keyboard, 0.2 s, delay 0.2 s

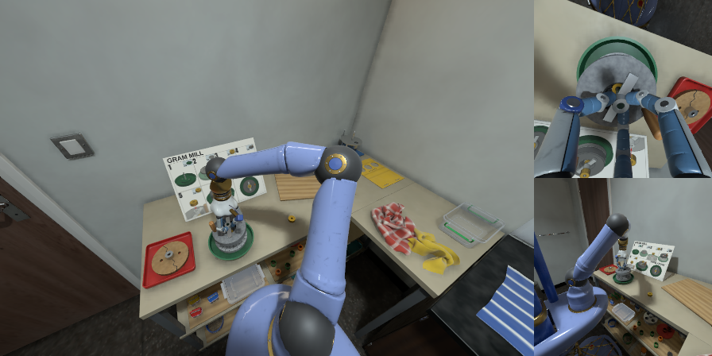R -151 565 405, -3 100 -6, -97 -4 -23, 17, tips 0 -20 145, 13 5 144, -13 8 145. Base. Camera 682, 0 64 77, 100 0 0

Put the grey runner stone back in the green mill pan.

> f3 s1 x16 thumb -1 1 -1 middle 1 0 -1
